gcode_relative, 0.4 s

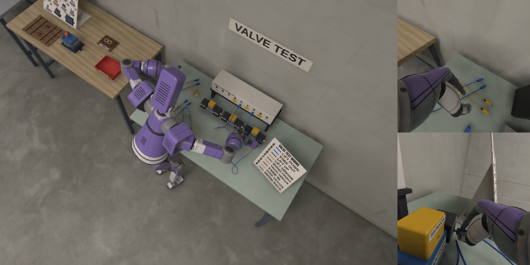R 557 -444 67, 48 -12 -87, 21 -95 24, 1, tips 15 36 124, 16 58 125, 7 45 62, -10 43 56. L 419 298 183, 30 -54 -78, -38 -82 42, 13, tips 15 -27 124, 15 -67 125, 7 -43 74, -10 -40 66. Base. Camera -364 -818 2198, 27 31 -91, 78 -62 2

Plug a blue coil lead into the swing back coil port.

T1 G91 G1 X-9.4 Y-2.9 Z-0.3 A0.0 B0.0 C0.0 S0.0
